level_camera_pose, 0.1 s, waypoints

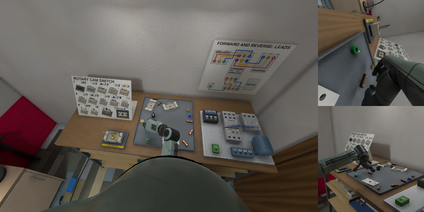R -32 814 461, 11 74 66, -98 -4 21, 28, tips 22 23 129, 22 89 131, 8 52 89, -13 49 79. Base. Camera 833, 0 79 61, 100 0 0
R492703365511574566402496521028t500500500i500500500m500500500r500500500 B500500500

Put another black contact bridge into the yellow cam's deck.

R492703365514578562406491533024t500502500i500498500r500500501 B501500500
